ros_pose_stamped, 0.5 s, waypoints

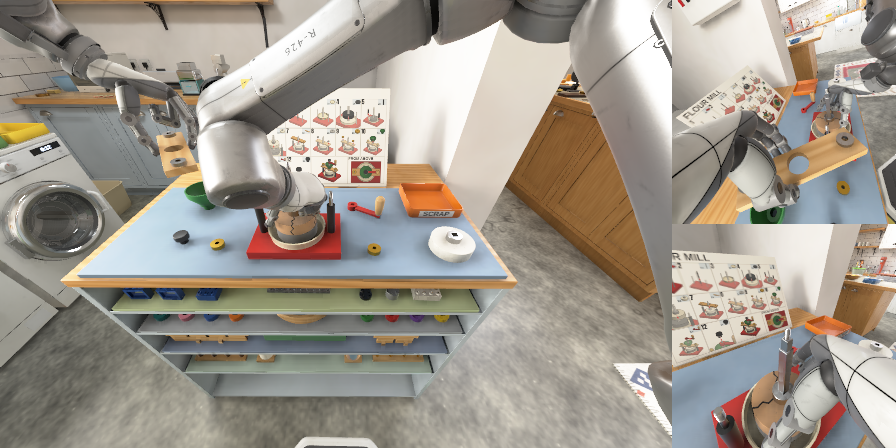R 534 100 100, 41 31 -86, 60 -80 0, 71, tips 9 -8 134, 16 111 135, 7 47 80, -11 43 71. L 577 332 221, -21 -16 -97, -59 81 -1, 43, tips 14 -20 134, 26 -79 135, 7 -79 136, -11 -47 60. Camera 140 4 381, 77 1 -63, 2 -100 0
right_pose: {position: {x: 0.5335, y: 0.1004, z: 0.0995}, orientation: {x: -0.914, y: -0.307, z: -0.252, w: 0.083}}
right_gripper: {position: 0.0712}
right_thumb: {thumb_x: 0.0090, thumb_y: -0.0085, thumb_z: 0.1335}
right_index: {index_x: 0.0161, index_y: 0.1108, index_z: 0.1347}
right_middle: {middle_x: 0.0069, middle_y: 0.0469, middle_z: 0.0798}
right_ring: {ring_x: -0.0107, ring_y: 0.0433, ring_z: 0.0713}
left_pose: {position: {x: 0.5766, y: 0.3318, z: 0.2212}, orientation: {x: 0.304, y: -0.944, z: 0.045, w: 0.123}}
left_gripper: {position: 0.0429}
left_thumb: {thumb_x: 0.0136, thumb_y: -0.0201, thumb_z: 0.1339}
left_index: {index_x: 0.0259, index_y: -0.0791, index_z: 0.1352}
left_middle: {middle_x: 0.0068, middle_y: -0.0794, middle_z: 0.1357}
left_ring: {ring_x: -0.0107, ring_y: -0.0471, ring_z: 0.0601}

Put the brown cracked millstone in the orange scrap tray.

right_pose: {position: {x: 0.5328, y: 0.0995, z: 0.0873}, orientation: {x: -0.914, y: -0.307, z: -0.253, w: 0.083}}
right_gripper: {position: 0.0708}
right_thumb: {thumb_x: 0.0089, thumb_y: -0.0078, thumb_z: 0.1332}
right_index: {index_x: 0.0162, index_y: 0.1103, index_z: 0.1349}
right_middle: {middle_x: 0.0069, middle_y: 0.0469, middle_z: 0.0792}
right_ring: {ring_x: -0.0107, ring_y: 0.0432, ring_z: 0.0707}
left_pose: {position: {x: 0.5765, y: 0.3316, z: 0.2217}, orientation: {x: 0.304, y: -0.943, z: 0.045, w: 0.124}}
left_gripper: {position: 0.0284}
left_thumb: {thumb_x: 0.0146, thumb_y: -0.0381, thumb_z: 0.1300}
left_index: {index_x: 0.0248, index_y: -0.0704, index_z: 0.1336}
left_middle: {middle_x: 0.0064, middle_y: -0.0715, middle_z: 0.1344}
left_ring: {ring_x: -0.0107, ring_y: -0.0465, ring_z: 0.0604}
